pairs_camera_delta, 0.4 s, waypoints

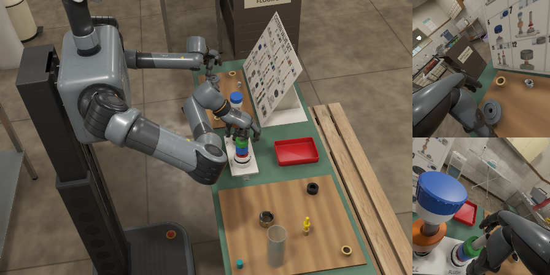R 125 -8 1648, 8 70 71, 97 10 -21, 79, tips 16 -1 124, 28 94 125, 6 94 125, -13 40 66. L 29 -296 2070, 8 70 71, -39 67 -63, 96, tips 17 13 122, 29 -106 123, 6 -107 124, -13 -41 67. Base. Camera 1310, -8 -71 -70

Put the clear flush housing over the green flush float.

R: position x=-3 y=-33 z=-47 rotation rx=+0.1 ry=+0.7 rz=+0.6 grip=-1 thumb thumb_x=+0 thumb_y=+0 thumb_z=+0 index index_x=+0 index_y=-1 index_z=+0 middle middle_x=+0 middle_y=+0 middle_z=+0 ring ring_x=+0 ring_y=+0 ring_z=+0 | L: position x=+0 y=+0 z=+0 thumb thumb_x=+0 thumb_y=+0 thumb_z=+0 index index_x=+0 index_y=+0 index_z=+0 middle middle_x=+0 middle_y=+0 middle_z=+0 ring ring_x=+0 ring_y=+0 ring_z=+0 | base forward=+0 left=+0 turn_left=+0.0
